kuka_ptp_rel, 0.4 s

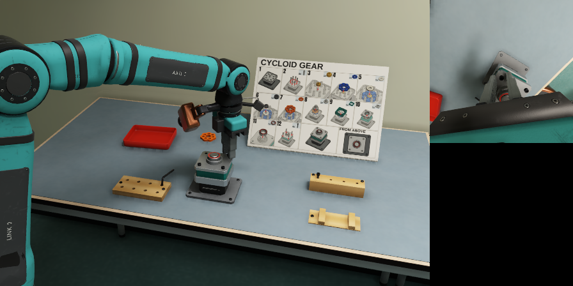R joints 40 8 101 0 70 -167, 572 -429 111, 0 0 -100, -80 -60 0, 22. Camera -499 -557 749, 86 14 -49, 15 -99 -1

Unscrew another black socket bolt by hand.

PTP_REL {A1 -0.02, A2 0.04, A3 -0.08, A4 -0.04, A5 0.08, A6 6.13}
GRIP(22.9)
